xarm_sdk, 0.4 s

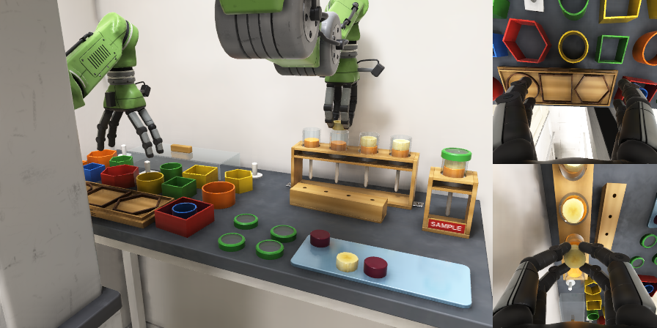R 636 -176 182, 0 0 -100, -100 0 0, 10, tips 18 -13 146, 18 14 146, -18 14 145, -18 -15 146. L 394 263 137, 0 0 -100, 0 -100 0, 126, tips 18 74 147, 18 -74 147, -18 -74 147, -18 74 147. Base. Camera -295 -391 387, 85 43 -31, 44 -90 -2
right.set_servo_cartesian([636.2, -176.5, 181.9, -179.7, 0.0, -90.2])
right.set_gripper_position(69)
right.move_thumb(18.5, -12.6, 145.9)
right.move_index(18.4, 13.6, 145.9)
right.move_middle(-18.4, 13.7, 145.4)
right.move_ring(-18.4, -14.9, 145.9)
left.set_servo_cartesian([394.2, 263.0, 137.3, -180.0, 0.1, 0.0])
left.set_gripper_position(850)
left.move_thumb(18.4, 74.0, 146.6)
left.move_index(18.4, -74.1, 146.5)
left.move_middle(-18.4, -74.1, 146.5)
left.move_ring(-18.4, 74.1, 146.5)
base.move(0.0, 0.0, 0.0)

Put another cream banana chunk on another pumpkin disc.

right.set_servo_cartesian([635.8, -176.7, 179.3, -179.7, 0.0, -90.2])
right.set_gripper_position(0)
right.move_thumb(18.3, -11.2, 145.1)
right.move_index(18.4, 8.7, 144.2)
right.move_middle(-18.4, 12.6, 145.1)
right.move_ring(-18.4, -9.9, 144.4)
left.set_servo_cartesian([393.9, 262.9, 137.5, -180.0, 0.1, 0.0])
base.move(0.2, 0.0, 0.0)
